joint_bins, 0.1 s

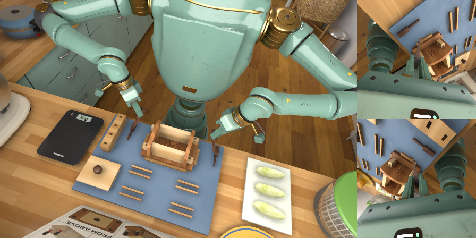R joints 75 60 -87 135 97 -76 142, 333 -146 134, 9 39 -92, -70 -63 -33, 13. L joints 75 60 -87 135 97 -76 142, 333 146 135, 9 -39 -92, 70 -63 33, 13. Torso joints 431. Base. Camera 755 74 758, -58 -9 -81, -28 96 9

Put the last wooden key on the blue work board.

128 125 125 131 119 121 128 0 128 124 125 131 119 120 129 0 128 128 128 128
